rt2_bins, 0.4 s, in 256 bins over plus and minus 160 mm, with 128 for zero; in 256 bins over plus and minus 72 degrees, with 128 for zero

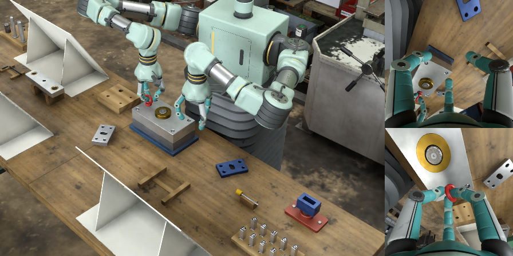R 342 -179 125, 2 -1 -100, 48 -88 1, 8, tips 0 -16 146, 9 5 143, -9 4 142. L 383 51 164, 0 0 -100, 57 82 0, 76, tips 0 46 147, 40 -23 147, -40 -23 147. Camera 1532 829 1243, -64 -44 -63, -57 82 1

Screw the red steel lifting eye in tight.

0 128 127 128 129 128 47 229 128 123 130 134 131 131 124 131 130 128 128 128 128 128 128 119 128 128 128 128 128 128 128 128 128
